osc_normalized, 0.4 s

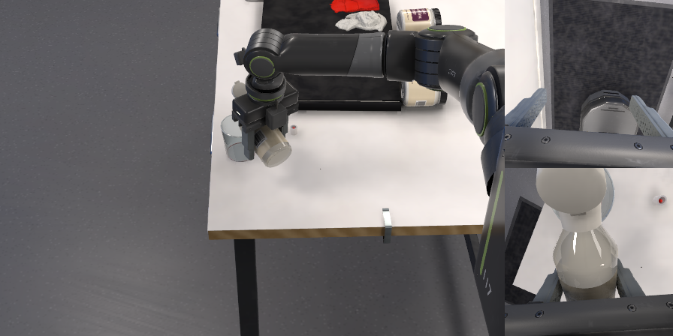R 390 -642 80, 3 -5 -100, -84 -54 0, 57. L 641 234 67, 0 0 -100, 0 -100 0, 110. Camera 377 527 1081, 2 -74 -67, -100 0 -3

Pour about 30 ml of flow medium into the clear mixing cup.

[-0.003, 0.006, -0.002, 0.009, 0.008, 0.001, 0.05, 0.000, 0.000, 0.000, 0.000, 0.000, 0.000, -1.00]
